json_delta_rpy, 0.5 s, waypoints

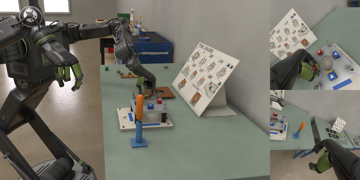R 430 -331 245, 0 0 -100, 100 -8 0, 41, tips 15 19 124, 24 75 125, 6 75 126, -10 40 66, -21 39 60. L 582 10 101, -3 -1 -100, -86 -50 3, 10, tips 15 -29 124, 16 -65 125, 7 -44 69, -10 -41 62, -21 -39 56. Base. Camera 882 -916 517, -33 87 -37, 93 36 2

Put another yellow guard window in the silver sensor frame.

{"right": {"position": {"x": 0.0, "y": 0.1, "z": 0.0}, "grip": 0.43, "thumb": {"thumb_x": 0.1, "thumb_y": 0.1, "thumb_z": 0.0}, "index": {"index_x": -0.1, "index_y": 0.4, "index_z": 0.0}, "middle": {"middle_x": -0.5, "middle_y": 0.8, "middle_z": 0.1}, "ring": {"ring_x": 0.0, "ring_y": 0.1, "ring_z": -0.1}, "little": {"little_x": 0.3, "little_y": 0.0, "little_z": 0.0}}, "left": {"position": {"x": 1.2, "y": 1.3, "z": -1.8}, "rotation": {"roll": -2.9, "pitch": 4.4, "yaw": -0.1}, "grip": 0.00, "thumb": {"thumb_x": 0.3, "thumb_y": -2.8, "thumb_z": -0.6}, "index": {"index_x": 0.3, "index_y": 3.2, "index_z": -0.7}, "middle": {"middle_x": -0.1, "middle_y": 0.0, "middle_z": -0.1}, "ring": {"ring_x": -0.1, "ring_y": -0.1, "ring_z": -0.1}, "little": {"little_x": 0.2, "little_y": 0.0, "little_z": -0.1}}, "base": {"forward": 0.1, "left": 0.0, "turn_left": 0.0}}
